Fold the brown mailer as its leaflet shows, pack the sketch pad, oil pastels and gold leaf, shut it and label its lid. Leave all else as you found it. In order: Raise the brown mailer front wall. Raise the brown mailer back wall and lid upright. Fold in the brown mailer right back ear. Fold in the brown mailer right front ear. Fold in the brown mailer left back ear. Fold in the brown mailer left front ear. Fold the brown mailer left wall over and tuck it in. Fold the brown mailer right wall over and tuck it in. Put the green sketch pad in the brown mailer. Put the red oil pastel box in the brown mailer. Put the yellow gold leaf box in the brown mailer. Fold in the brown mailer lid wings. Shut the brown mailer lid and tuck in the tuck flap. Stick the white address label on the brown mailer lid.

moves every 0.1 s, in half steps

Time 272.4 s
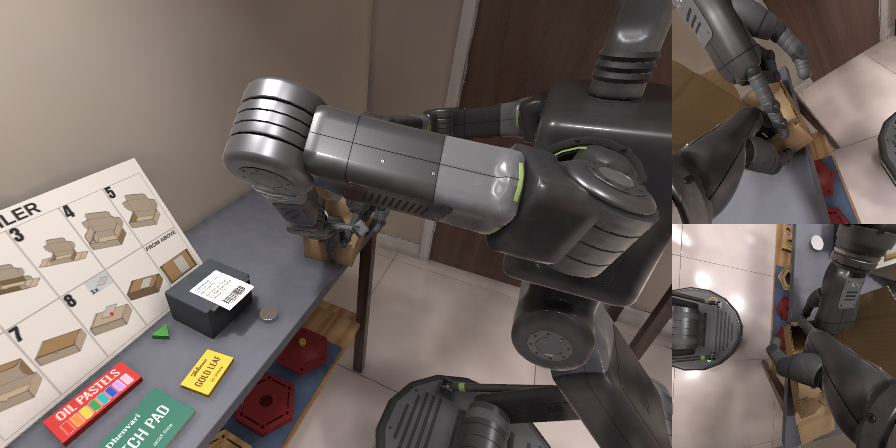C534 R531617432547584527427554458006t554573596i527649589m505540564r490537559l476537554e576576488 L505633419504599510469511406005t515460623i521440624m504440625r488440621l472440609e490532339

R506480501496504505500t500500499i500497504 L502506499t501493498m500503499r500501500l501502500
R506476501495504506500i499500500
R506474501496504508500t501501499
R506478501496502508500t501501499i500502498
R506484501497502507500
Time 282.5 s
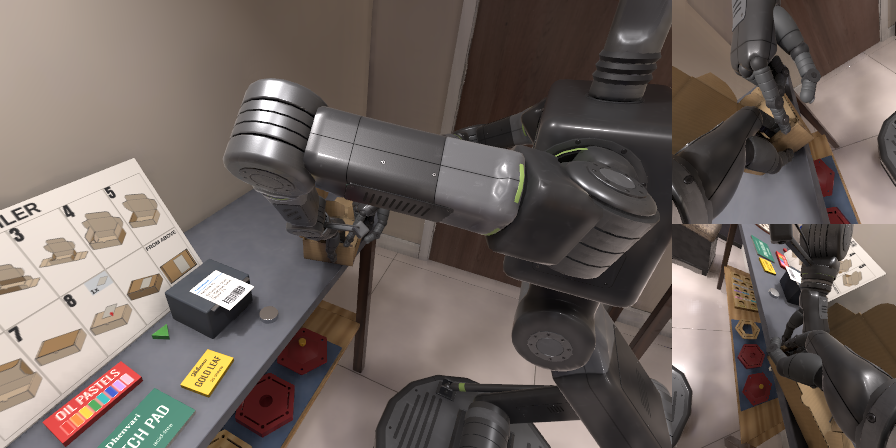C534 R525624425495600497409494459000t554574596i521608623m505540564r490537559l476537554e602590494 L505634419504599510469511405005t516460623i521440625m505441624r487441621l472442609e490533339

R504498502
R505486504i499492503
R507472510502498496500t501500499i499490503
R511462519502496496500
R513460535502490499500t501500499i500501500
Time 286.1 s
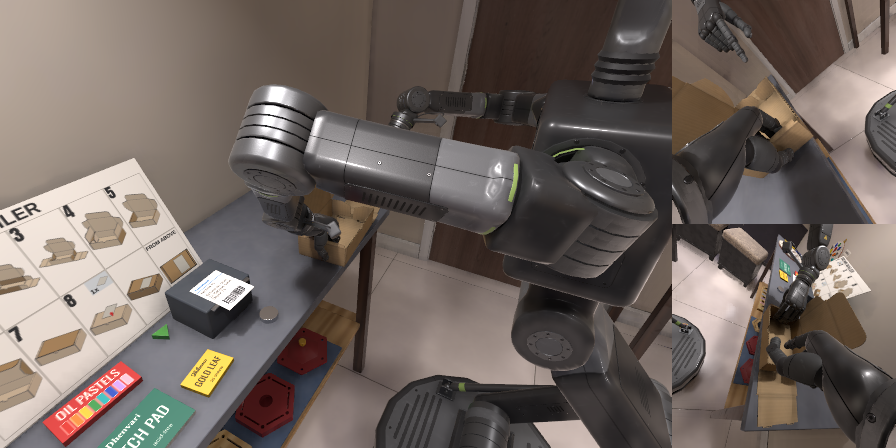C534 R538609471495600495429493430000t554574596i521604625m505540564r490537559l476537554e631567506 L500634421506599508446511417005t516460624i521439625m505441624r487443621l473443609e490535343

R527498503498512501500t501500499 L488500501500516500500
R527498503500514503500 L488500501500516500500e498520504
R528500504498514501500t501500499 L490500500500516500500
R529498506498514501500t501500499 L490498500501516502500e497520502
R530498503498512501500t501500499 L488498501501518502500
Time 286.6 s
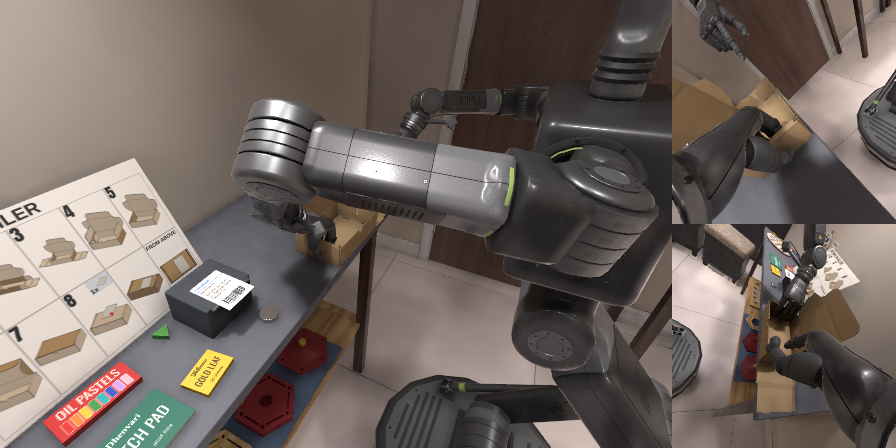C534 R544609473493600495422491438000t556574595i521604625m505540564r490537559l476537554e641563505 L497633421507599508435510424005t516460624i521439625m505441624r487443621l473443609e489539344

R530500503498512501500 L490498500500516500500e498522504
R530498503498512501500t501500499 L492498499500512500500
R527498503498512501500 L496498498500506500500
R520498500500510500500 L499498498
R513498501501506502500t498500502
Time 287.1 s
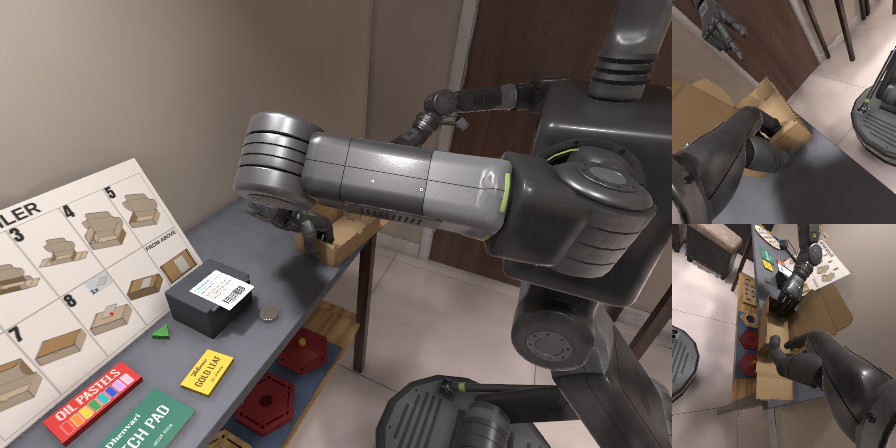C534 R550609474492599494417490446000t557574593i521604625m505540564r490537559l476537554e649558504 L495633421508599507429510430005t516460624i521439625m505441624r487443621l473443609e489542344

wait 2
Rt498500501
Rt499500501
hold
Rt501500500
Rt501500499 L500498497
R501496494t501500499 L501498494
Rt501500499 Lt498491496i499509497m499502499r500501500
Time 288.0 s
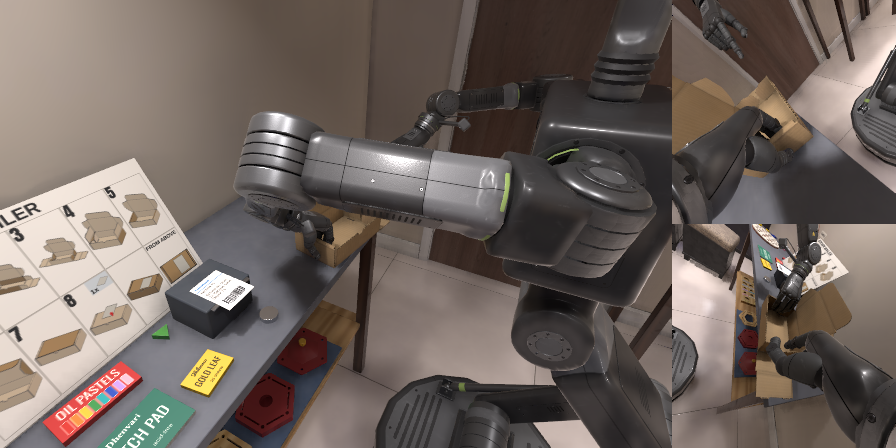C534 R551609474491599495416490447000t555574595i521604625m505540564r490537559l476537554e650557503 L495633421508599507429510430005t516460624i521439625m505441624r487443621l473443609e489542344

Rt501500499
R500498497t501500499
Rt501500499
Lt500492498i500506498
Rt501500499 L500496497500498500500t500497499i500502499m500501500e499506491
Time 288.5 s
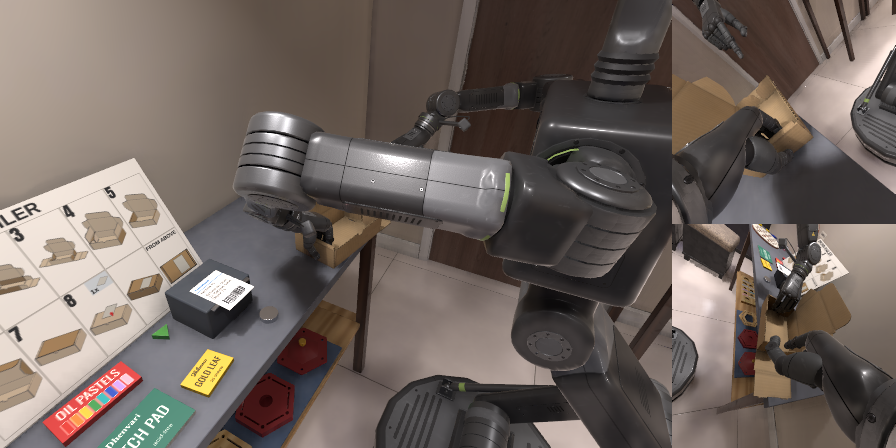C534 R551609474491599495416490447000t556574594i521604625m505540564r490537559l476537554e650557503 L495633421508599507429510430005t515461623i521440625m504441624r487443622l473443609e489542344

Rt499500500 L500494497500496500500t500501500i500499500m500499500r500499500l500499500
Rt498500502 L500492497500494500500i500499500m500498500r500498500l500498500
L500494497500492500500t500502500i500498500m500498500r500498500l500497500e498504487
Rt498500502 L500492500500492500500t500502500i500498500m500498500r500497500l500497500
L502492499502494499500t500506500i500495500m500494500r500495500l500493500
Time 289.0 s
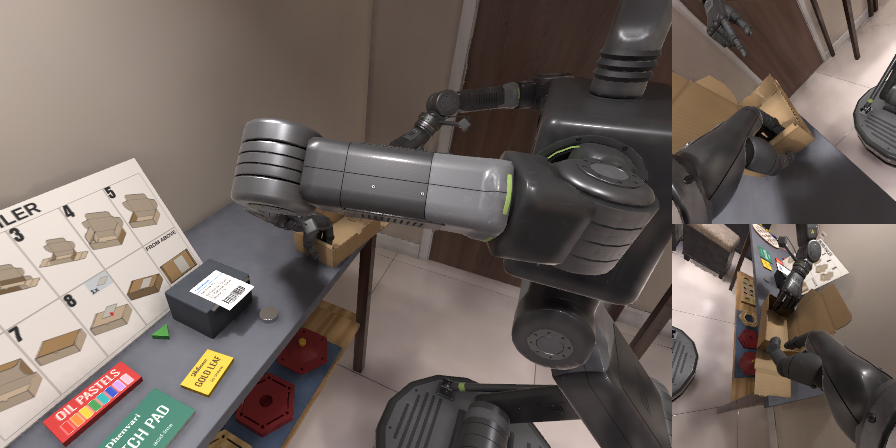C534 R551609474491599495416490447000t555574596i521604625m505540564r490537559l476537554e650556503 L495632421507599507433510427013t515465624i521437625m503438625r487440622l473440609e489543341

Lt500514500i500488500m500488500r500487500l499487501
Lt500515499i500488499m501487500r500490500l500487500
Rt501500500 Li500490499m501493500r500493500l500492500
Rt501500499 Lt500502500m500499500
Li500501501
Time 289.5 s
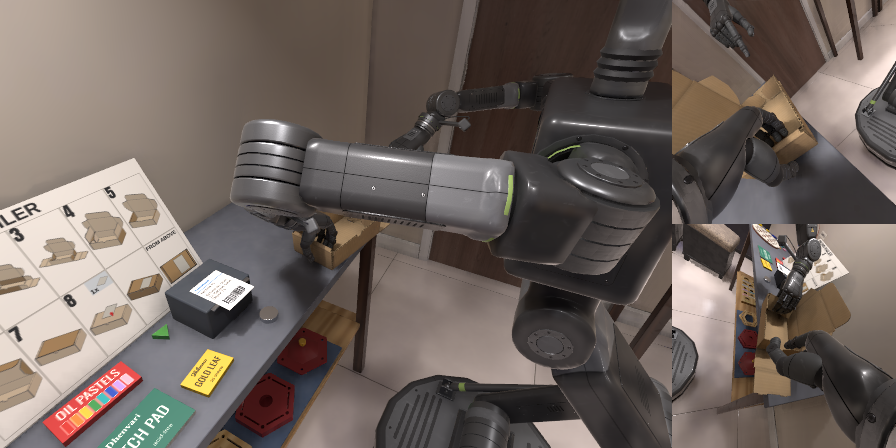C534 R551609474491599495416490447000t554574596i521604625m505540564r490537559l476537554e650556503 L496632421508599508434511426043t515481624i521422625m504425625r487427622l473425609e488542341

Rt501500499 Li500505501
Rt501500499 Li500506500
Rt501500499 Lt500499500m500501501
Rt501500499 Li500503500
Rt501500499 Lm500502500
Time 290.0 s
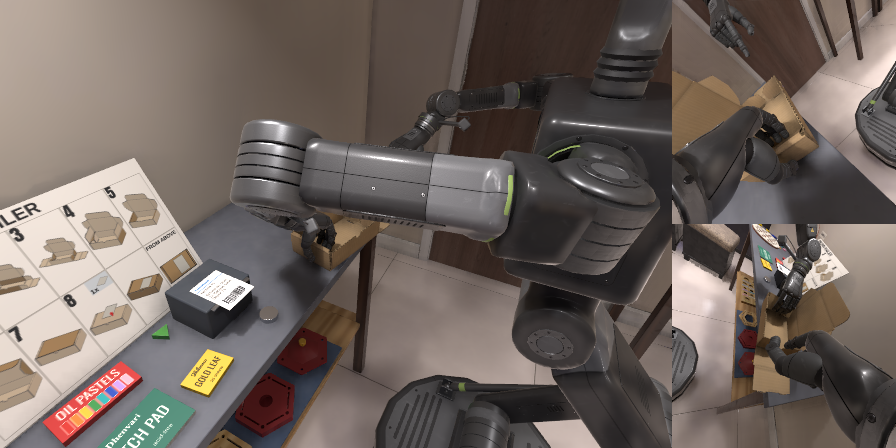C534 R551609474491599495416490447000t556574594i521604625m505540564r490537559l476537554e650556503 L496632421508599508434511426037t515479624i521427625m504426626r487427622l473425609e488543341

Rt501500499
hold
R498498494500502500500t500498501l499500500 Lt500497500m500504500r500505500l500504500
R495498484500504500500t500497502 L499500496501498502500t500496500m500505500r500506500l500505500
R492498471499508498500l499500500 Lt500496500m500505500r500506500l500505500
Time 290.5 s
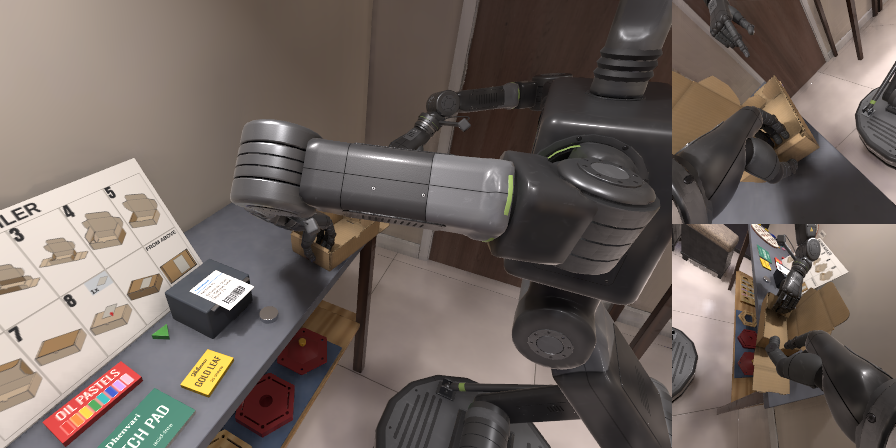C534 R551609474491599495416490447000t557573594i521604625m505540564r490537559l475537554e650556503 L496632421508599508434511426034t515478624i521428626m504429625r487430622l473428609e488543340

R488500457500512497500t500499501l499500500 L496498495500496500500t500499500i500502500m501500500l500504500
R484500447502514499500 Lt500496499i500504499m500501499
R481500440502516499500t499500500l499500500 L496498495t501492498i500505499m500502499
R481500440500516500500 L499500496500498500500r500502499
R481500440500516500500 L498498494t500492499i500504500m500503500r500503499l500502500
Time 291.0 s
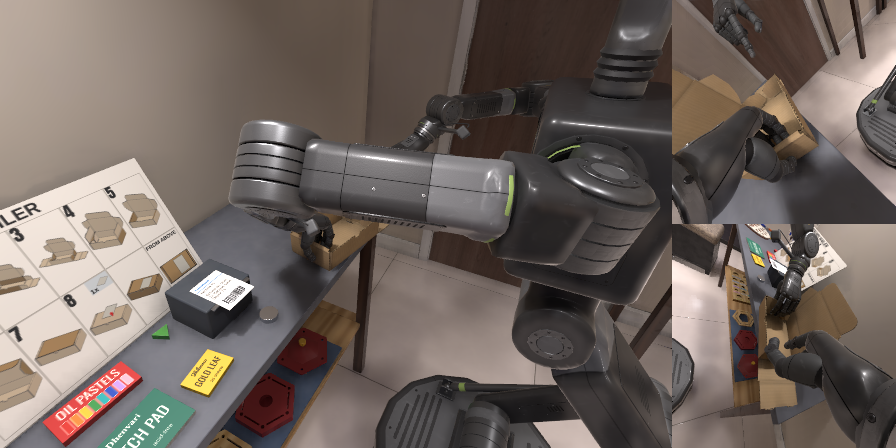C534 R547609462492600496410491457000t556572595i521604625m505540564r490537559l474537554e644561505 L495632420507599508435511425026t516472623i521432625m504432625r487434622l473432609e488542340

R481502440502516499500t499501500l499500500 L496498495500496500500i500505499r500502499
R482502441502518499500 Li500505499m500503499l500502500
R481500442502518499500 L498498497500496500500t500495499i500506499m500503499l500503500
R479500441502518499500l499499500e433542499 L498500497
R481500440500516497500 L496500495t500495499m500502500
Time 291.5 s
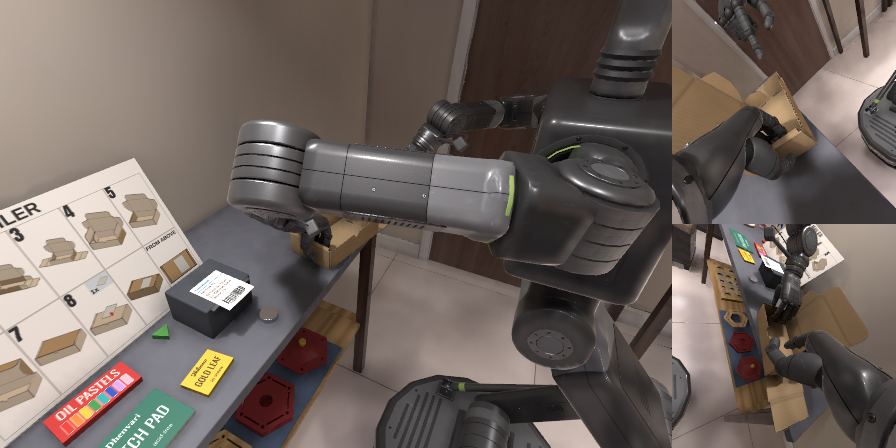C534 R542610449493600498405492470000t555572595i521604625m505540564r490537559l472536554e631571505 L494632420507599508437510423018t515468623i521436625m504435624r487436621l473436609e488542339

R480500438499516498500 L498502494m500502500l500502500
R479500441500516500500l499500500 L498502494t501495499i500504499m500502500
R475502444502514499500 Lm500503500
R471506450502512499500 Li500504499l500501500
R466508456502510499500l499500500 L503500498t500496499
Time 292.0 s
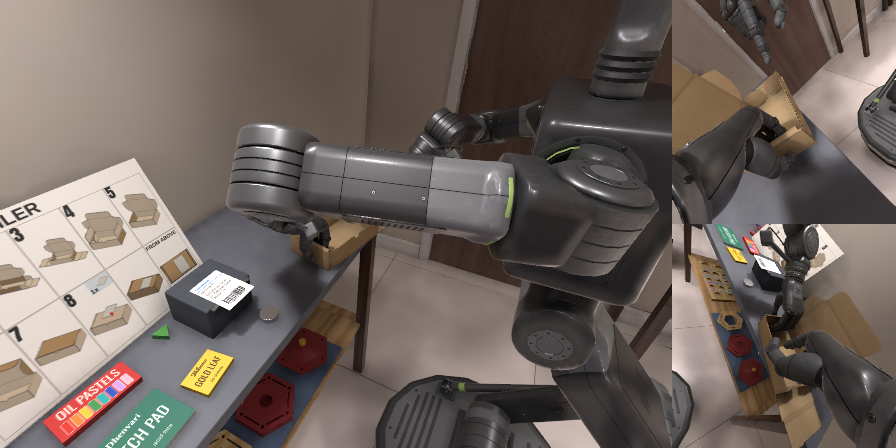C534 R536611436494600499402494482000t555572595i521604625m505540564r490537559l471536554e612582501 L493633419507599508437511423013t515466623i521438624m504438625r487436621l473438609e488543339

R465510459500508497500 Li500504499m500502499l500501500
R465508459500506497500 Ll500501500
R463510460500506497500
R465510459502508499500 Lt501497500
R464510457502508499500e435518465
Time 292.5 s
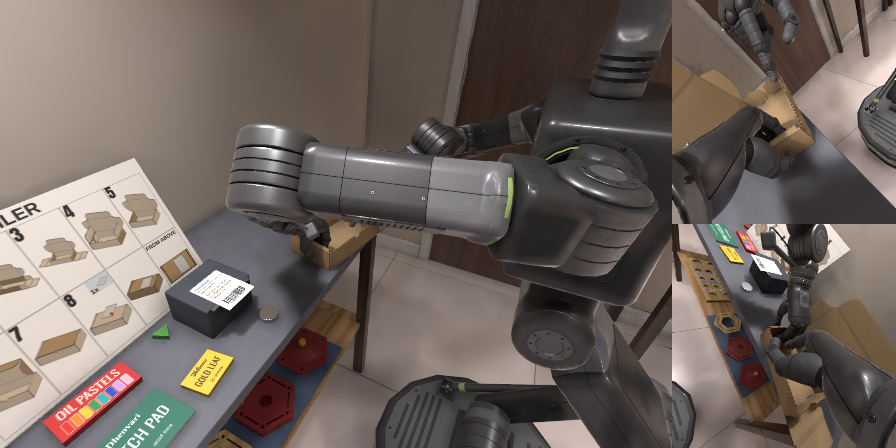C534 R528614426496600499401496488000t555572595i521604625m505540564r490537559l471536554e596589493 L494633419507599508437510423011t515465623i521440624m504439624r487436621l473440609e488543339

R464510457500508500500 Lm500502500
R462512461500506500500 Lt501496499l500501500
R460516469 Li500503500m500502500
R460518479500502500500 Lm500502499l500502500
R465516489 Lt500496499i500503499m500502499
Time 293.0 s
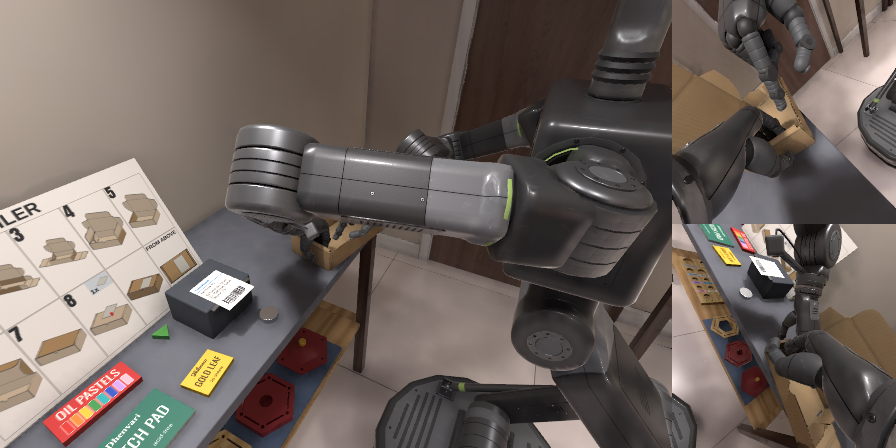C534 R518618418497600500400497493000t555572595i521604625m505540564r490537559l471536554e585592485 L494633419507599508437511423009t516464623i521441625m504440624r487436621l473440609e488543338

R475510493 Li499503499m500502499
Lt500496499
R498498497
hold
R502498499
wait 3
R503498500 L501498502m501502500
hold
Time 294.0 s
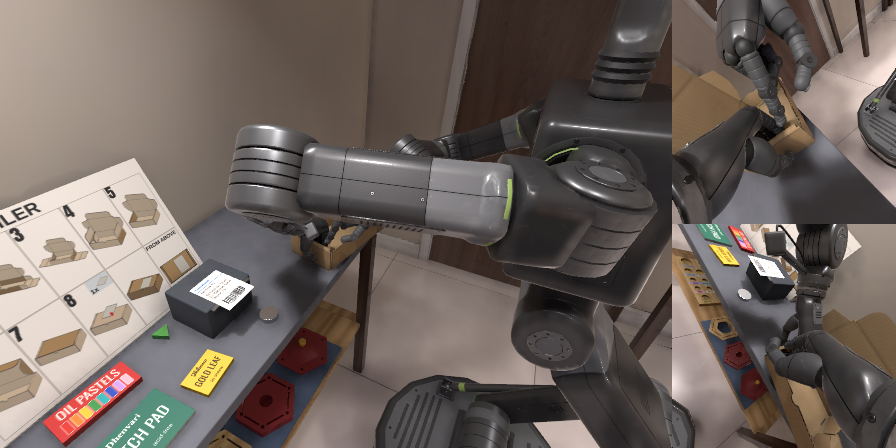C534 R515619417497600500400496493000t555572595i521604625m505540564r490537559l471536554e583593483 L494633419507599508437511423007t515463623i520441624m504441624r487436621l473441609e488543339

hold
R501498502 Lt500496499
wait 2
R502500499
R502502499 Lm500502499
R503504500
